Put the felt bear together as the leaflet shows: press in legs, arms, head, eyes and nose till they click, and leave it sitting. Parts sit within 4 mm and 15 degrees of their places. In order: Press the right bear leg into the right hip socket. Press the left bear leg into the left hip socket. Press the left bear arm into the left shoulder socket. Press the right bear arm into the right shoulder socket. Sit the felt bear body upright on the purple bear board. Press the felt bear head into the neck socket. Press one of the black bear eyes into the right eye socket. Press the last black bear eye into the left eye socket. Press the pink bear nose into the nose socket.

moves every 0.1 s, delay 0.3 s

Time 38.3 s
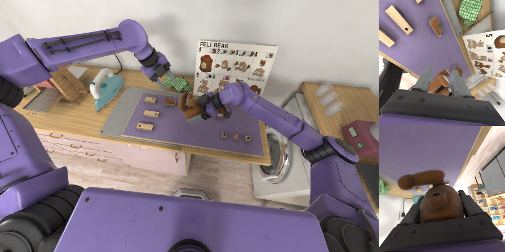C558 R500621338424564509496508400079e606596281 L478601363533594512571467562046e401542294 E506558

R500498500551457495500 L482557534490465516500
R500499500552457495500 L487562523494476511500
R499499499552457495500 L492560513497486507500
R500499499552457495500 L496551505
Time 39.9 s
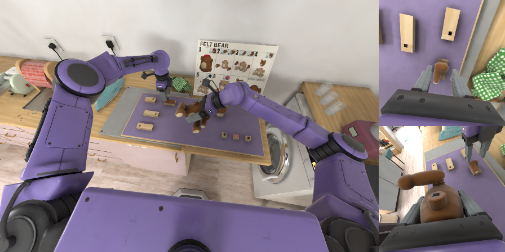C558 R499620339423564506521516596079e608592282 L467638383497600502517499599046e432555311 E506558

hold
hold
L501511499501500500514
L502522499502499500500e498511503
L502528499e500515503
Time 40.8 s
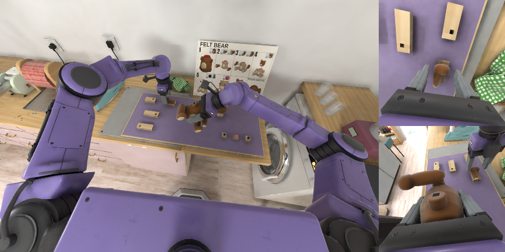C558 R499620339423564506510502600079e608591282 L467643383497600503517498599060e432558312 E506558

hold
hold
hold
L500500500500500500460
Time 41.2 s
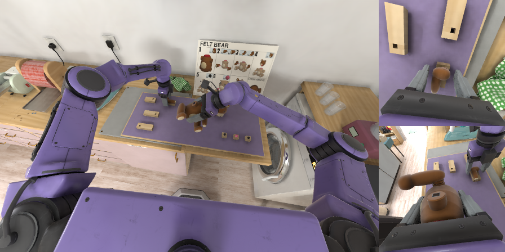C558 R499619339423564506510502600079e608591282 L468648384497600503516497599060e433560313 E506558

L500499500500500500460
R500499499501499500500 L500499499500500500460
L500500500500500500490
L500491500500500500490
R501499500500500500500 L500475501500500500490
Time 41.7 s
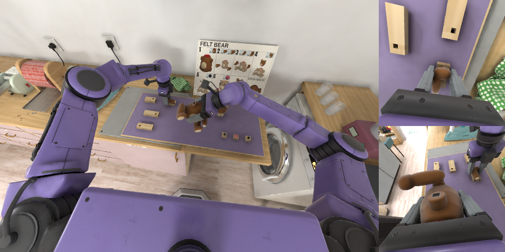C558 R499619339423564506510502600079e608591282 L468648384497600503516497599038e433560313 E506558

L501454500500501499500
L502438497501504498500
R500499499 L505431490502509496500
L509429483505517493500e468459480
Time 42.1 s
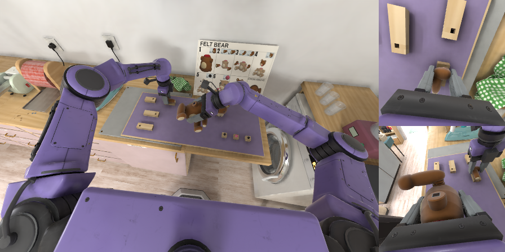C558 R499619339423564506509501600079e608591282 L468646384497600503516497599038e433559312 E506558

L516433473507527489500
L521440464510536484500
L526448456512543482500
L529455451513547480500
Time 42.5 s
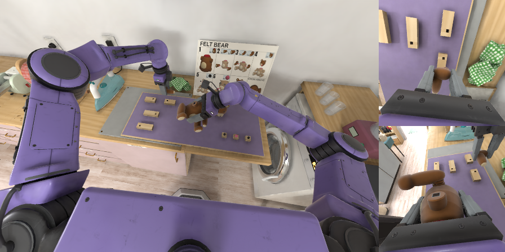C558 R499619339423564506509502600079e608591282 L469624382501600506525494597038e427546308 E506558

L531460448514548479500
L531463447514549478500e452521480
L530466447514549478500e459526484
L531470446514550479500e469528490
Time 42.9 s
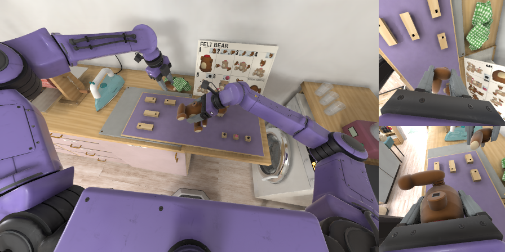C558 R499620339423564506509501600079e608591282 L476607371520597513556477579038e409539298 E506558

L534480450513545481500
L539497457511536484500
L538511469507525489500
L532520481
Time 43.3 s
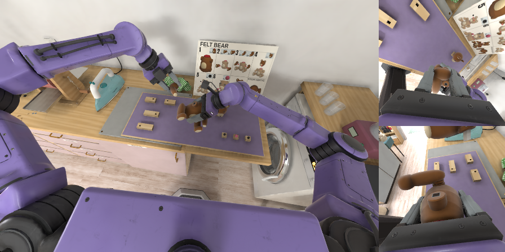C558 R499620339423564506509501600079e608591282 L487594351552585507581448527038e395546292 E506558

L522519491501506497500
hold
hold
L500501499
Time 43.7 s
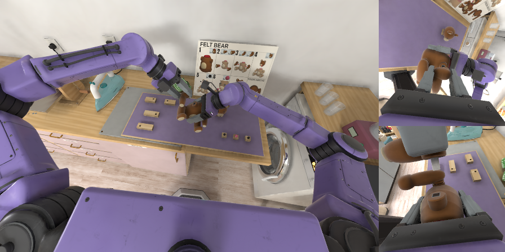C558 R499620339423564506509501600079e608591282 L498595339564576495576436494038e395552295 E506558

hold
hold
hold
L500501498501499500500
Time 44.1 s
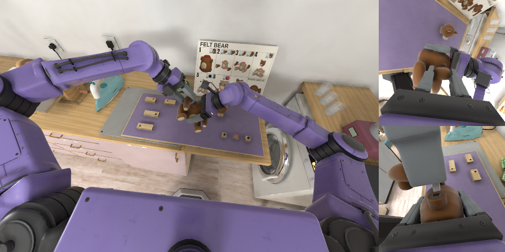C558 R499620339423564506509501600079e608591282 L501598338565576494575435493038e396553296 E506558

L499503497503499499500
L500504496
L501504497502499499500
L502505498
L503505499
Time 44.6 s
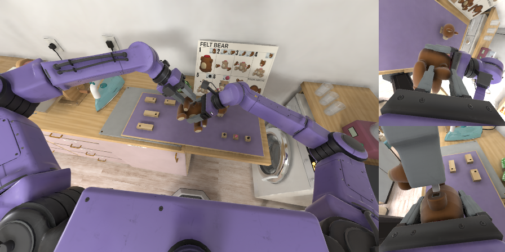C558 R499620339423564506509502600079e608592282 L501599338565576495575435493038e395553296 E506558

L504505500
L505505500
L505505499
L505506499
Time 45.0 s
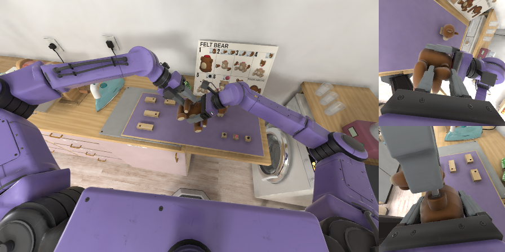C558 R499620339423564506509501600079e608592282 L502600337566575497575434492038e395553295 E506558

L505506499
L504505499
L504504500
hold
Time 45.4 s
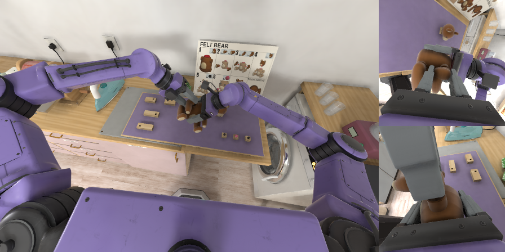C558 R499620339423564506509502600079e608592282 L503602337566575497575434492038e396554296 E506558

L501501500
L498499499
L496497499
L496496499
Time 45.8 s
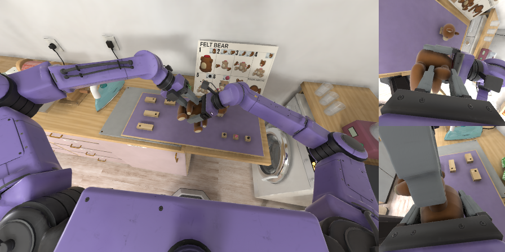C558 R499620339423564506509502600079e608592282 L504603337566575497575434492038e397553297 E506558

hold
hold
hold
L499498500500500501514
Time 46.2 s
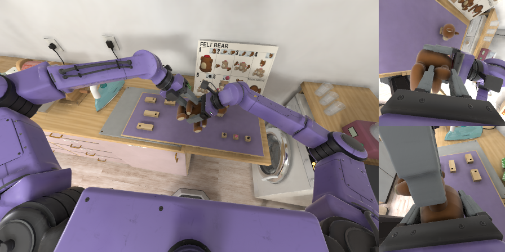C558 R499620339424564506509502600079e608591282 L504603337566575497575434492038e396553296 E506558

L498498500500500501508
hold
hold
L499499500
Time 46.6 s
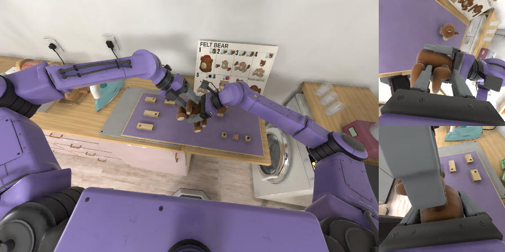C558 R499620339423564506509501600079e608591282 L503602337566575497575434492052e396553296 E506558

L491489501
L479476502
L461464505500500499500
L448462507
L439479513500500497500
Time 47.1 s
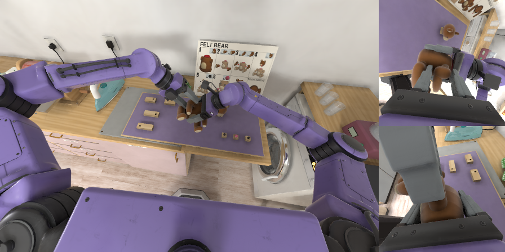C558 R499620339423564506509501600079e608592282 L502601337565576497575435492046e396553296 E506558

R500500500 L436503518501499496500
R502505504500498493500 L439523522501499496500
R505511510500496485500 L443532523500498496500e480526482
R508518517501493475500 L452529520500499497500e486522487
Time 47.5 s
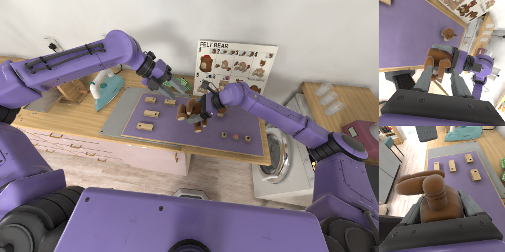C558 R499620339423564506509501600079e608592282 L488590339567575498574433492046e387553288 E506558

R511524522501491467500 L462524515500499498500
R514527525501490462500 L476515509
R516528526502489459500 L488508504
R517531525502489460500
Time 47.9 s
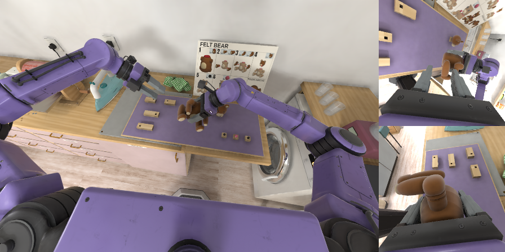C558 R500622341429571504506501600079e604587286 L470597346570571499571430493046e380561281 E506558

R517533522502490463500
R513535517502493471500
R508535512502495480500
R504532506501497489500
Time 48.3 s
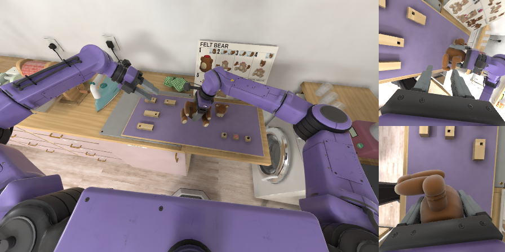C558 R505634350470595498492500600079e588575297 L462603349571570500570429493046e379563280 E506558

R502526502
R501516500 L501499500500500499500
hold
hold
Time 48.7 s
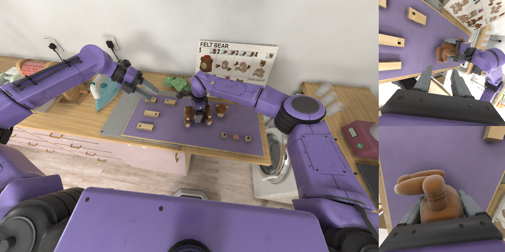C558 R509646354497600498485501599079e574573301 L462603349571571500570429493046e379563280 E506558

hold
R500501500500500500515
L500500499
hold
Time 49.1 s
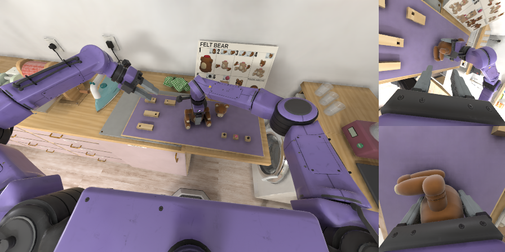C558 R509650355499600498485502599079e572575301 L462602349571570500570429493046e378563280 E506558

R500500499
R500499499
R500487499
R501471499
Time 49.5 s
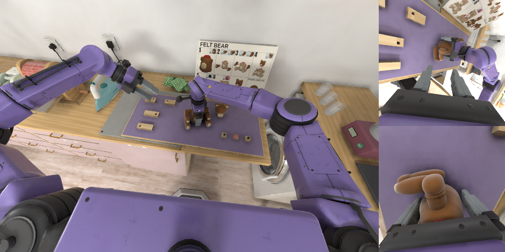C558 R509651355499600498485501599094e572575301 L462603349571570500570429493046e378564280 E506558

R501452499
R502439500500501500500
R508436502500508500500
R518440505500517500500
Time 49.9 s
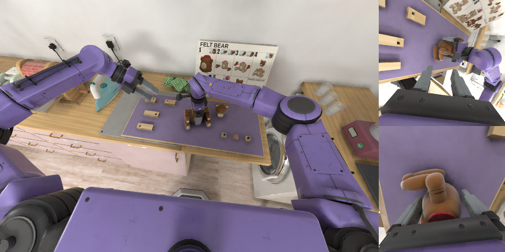C558 R509645354499600498485501599094e573573301 L462603349571570500570429493046e378564280 E506558

R530455508500529499500e519481493
R540471511499538499500
R546486511499544499500
R547493511499546500500
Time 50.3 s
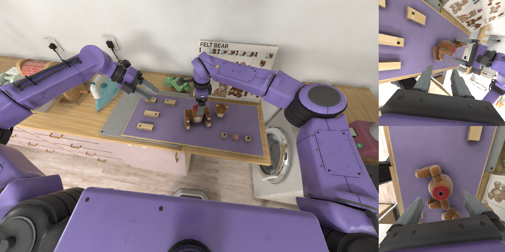C558 R511627355498600499492501600094e576563300 L462603349572570500570429493046e379564280 E506558

R546497510499547500500
R545498509500546499500
R542506509500543499500
R538514508500538499500
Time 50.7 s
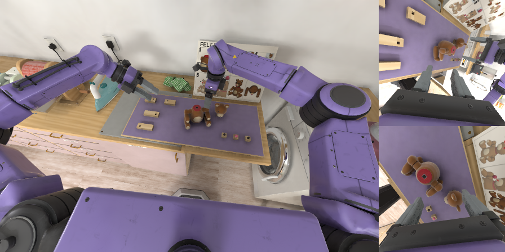C558 R527619360498600499544502590094e584560297 L462602349571570500570429493046e378564280 E506558

R528523506499527499500
R516526504500516500500
R506521502500506500500
hold
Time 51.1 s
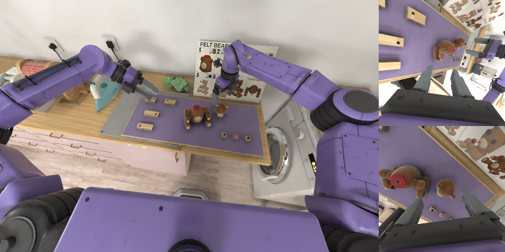C558 R541622363498600500581502558094e591562295 L462602349571570500570429493046e378564280 E506558

hold
R500500500
hold
hold
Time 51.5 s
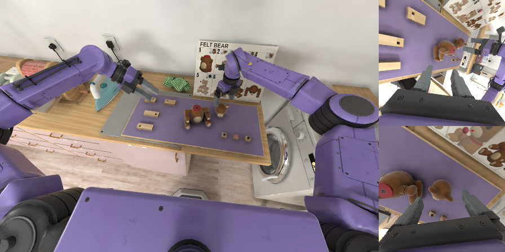C558 R544628363498600499586502551094e593566295 L462602349571570500570429493046e378564280 E506558

R499511499
R498522498
R498532498
R499534499
R500531499
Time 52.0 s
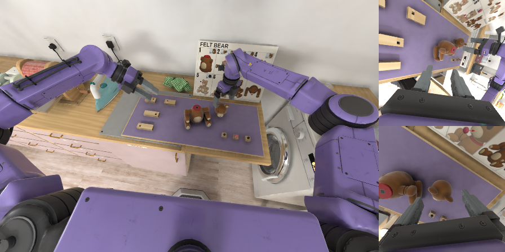C558 R544629363498600499586502551094e593566295 L462602349571570500570429493046e378564280 E506558

R500525499
R500516499
hold
hold
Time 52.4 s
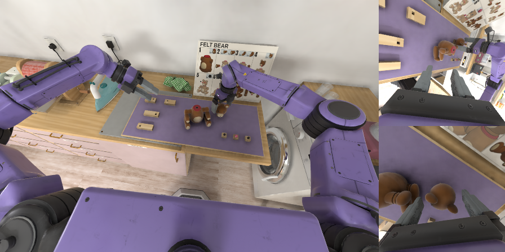C558 R543640363499600499586502551094e592571295 L462602349571570500570429493046e378564280 E506558

hold
hold
R500500500500499500460
R500500500500499500460
R500500500500500500460
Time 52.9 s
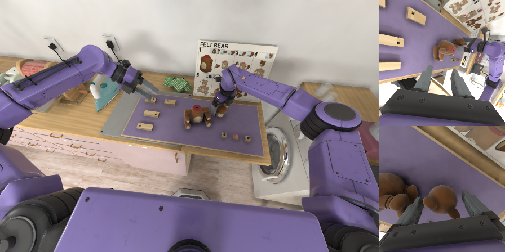C558 R544643363499600499586502551094e592573295 L462602349571570500570429493046e378563280 E506558

R500500500500500500490
R500491500500500500490
R501476500500500500490
R498457500500499500500
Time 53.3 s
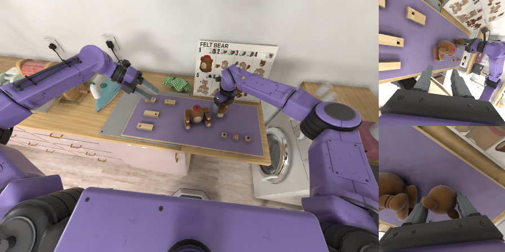C558 R544643363499600499586501551065e592573295 L462602349571570500570429493046e378564280 E506558

R493441498500498500500
R481436495500495500500
R465441491500491500500e483473504
R449453487499487500500
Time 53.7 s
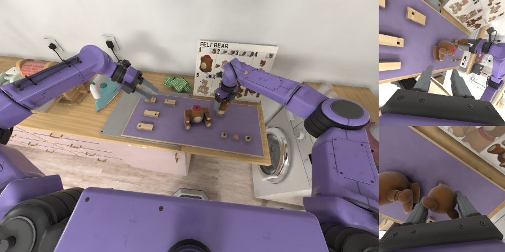C558 R543635363498600500586501552065e593570295 L462602349571570500570429493046e378564280 E506558

R437467484499484499500
R433480484500483500500
R436491486500484500500
R450503489500487500500
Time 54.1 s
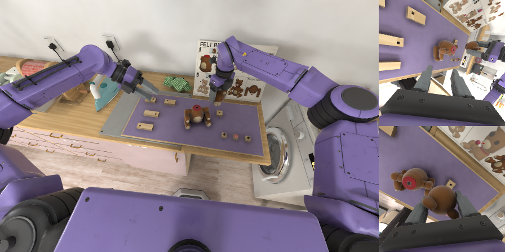C558 R531616360499600499579501561065e588560296 L462602349571570500570429493046e378563280 E506558

R469515493500491500500
R486519496
R497514499
R500506500
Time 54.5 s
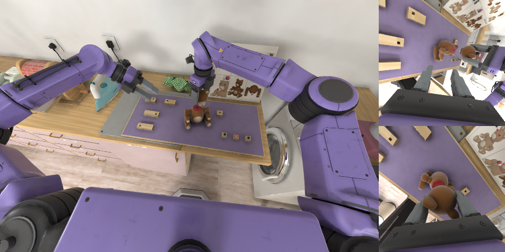C558 R512613356500600499568501574065e575557299 L462602349571570500570429493046e379563280 E506558

hold
hold
hold
hold
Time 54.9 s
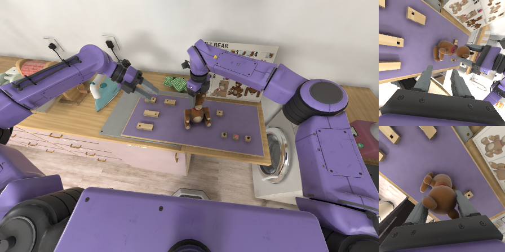C558 R509617355499600499566501575065e573560300 L462602349571570500570429493046e378563280 E506558

R501501500
R501503500
R501504500
R501505500
R500505500
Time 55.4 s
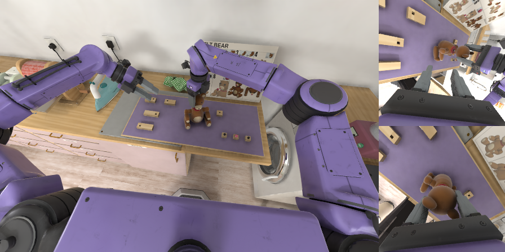C558 R509618355499600499566501575065e573560300 L462602349571570500570429493046e378563280 E506558

R500506500
R500506500
R500507500
R500507499
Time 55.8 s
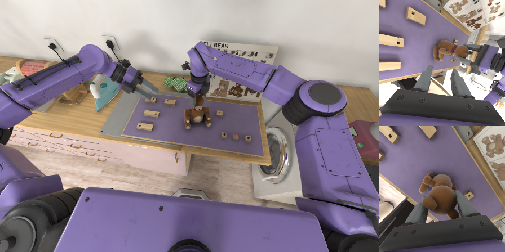C558 R509619355499600499566501575065e573561300 L462602349571570500570429493046e378563280 E506558

R500508499
R500508499
R500509500
hold
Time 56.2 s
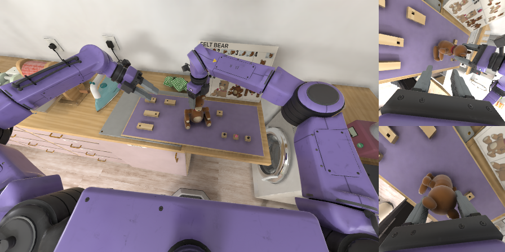C558 R509621355499600499566501575065e573562300 L462602349571570500570429493046e378563280 E506558

hold
R500502500
R500499500
hold
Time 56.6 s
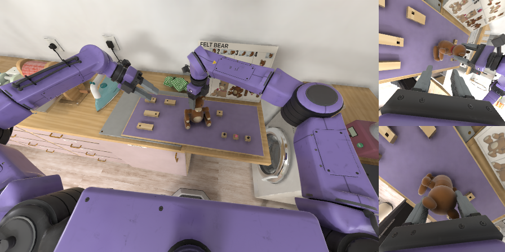C558 R509622356499600500566501575065e573562301 L462602349571570500570429493046e378564280 E506558

R500498500
hold
hold
R500498499500500500529 L500499500500500500540
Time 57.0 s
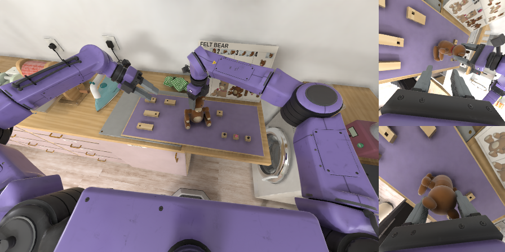C558 R509622355499600499566501575065e573562300 L462602349571570500570429493046e378563280 E506558

L500500500500500500540
L500500499500500500540
L500500499500500500516
hold
hold
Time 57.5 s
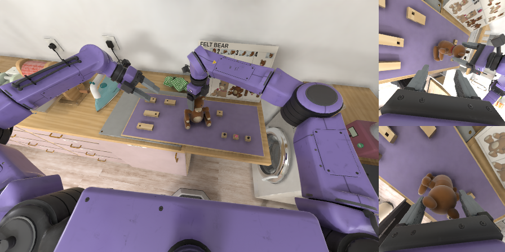C558 R509622355499600499566501575082e573562300 L462602349571570500570429493063e378563280 E506558

hold
hold
R500496500
R500482500
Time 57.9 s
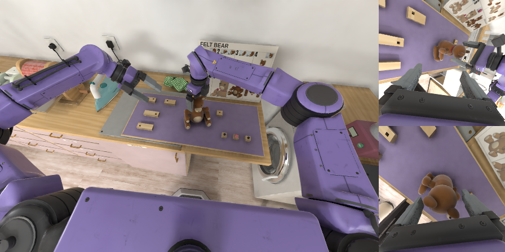C558 R509622355499600499566501575094e573562300 L462602349571570500570429493094e378563280 E506558

R500465500
R502448497500502500500
R509443491500505500500
R526455480500514501500
R543474470500523501500
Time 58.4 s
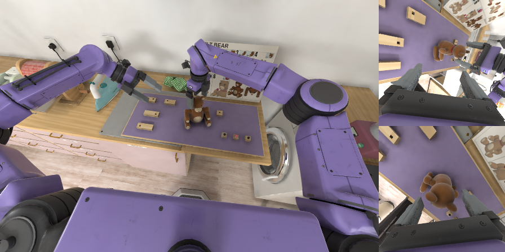C558 R509615355499600499566501575094e573560300 L462602349571570499570429493094e378563279 E506558

R555492462500529501500
R559504459499532500500e567509474 L507499501500499503500
R558514458499532500500 L519497503498498509500
R554524459499531500500 L533496505497497516500
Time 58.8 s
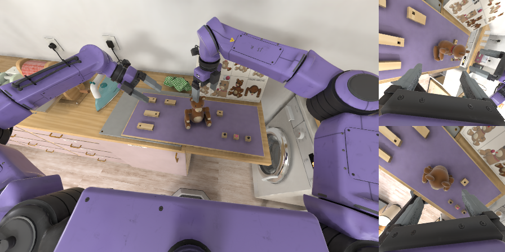C558 R519601349498600500578501563094e582551296 L462602349572570499570429493094e379563280 E506558

R547538465499527500500 L548496507494495523500
R538552473499521500500 L558496508493494527500
R525564483498514500500 L564495509493493530500
R514570491 L564494510493493531500
